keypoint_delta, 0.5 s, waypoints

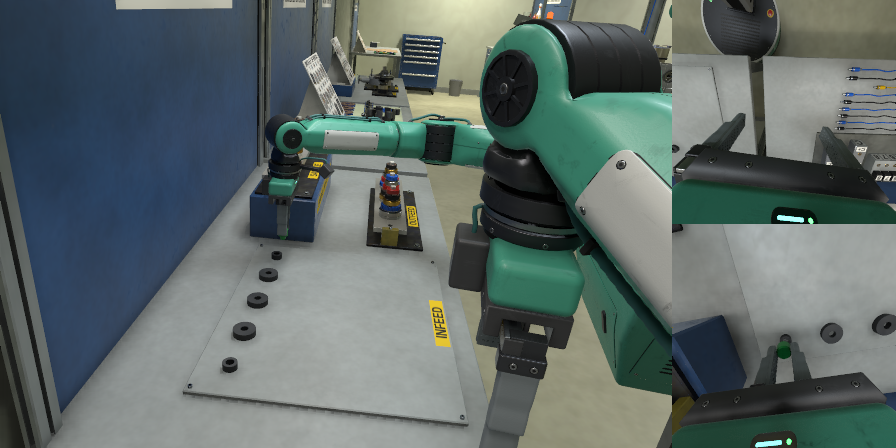R -86 459 1015, 0 100 0, -8 0 -100, 20. L 132 244 292, 0 100 1, -24 1 -97, 110. Camera 537, 3 40 92, 100 -7 0

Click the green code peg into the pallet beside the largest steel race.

R639473511500499480503499520 L501500500
